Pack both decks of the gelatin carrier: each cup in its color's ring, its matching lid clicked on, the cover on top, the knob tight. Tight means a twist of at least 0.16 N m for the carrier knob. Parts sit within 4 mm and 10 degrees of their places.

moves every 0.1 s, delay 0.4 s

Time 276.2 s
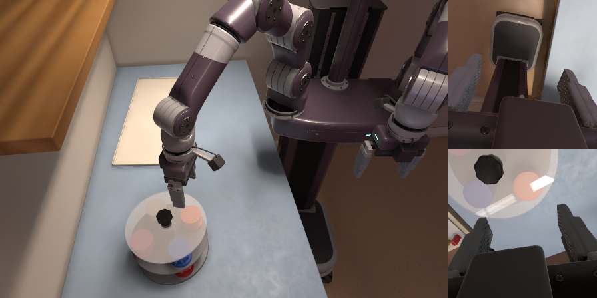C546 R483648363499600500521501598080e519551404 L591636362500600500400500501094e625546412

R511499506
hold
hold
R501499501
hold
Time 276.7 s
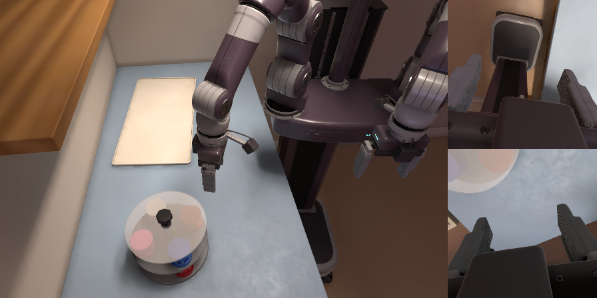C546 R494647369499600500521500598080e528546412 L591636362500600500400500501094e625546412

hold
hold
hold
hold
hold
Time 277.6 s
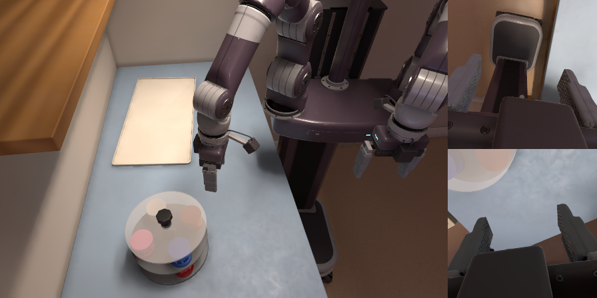C546 R494647369500600500521500598080e528546412 L590636361500600500400500501094e625546412

done
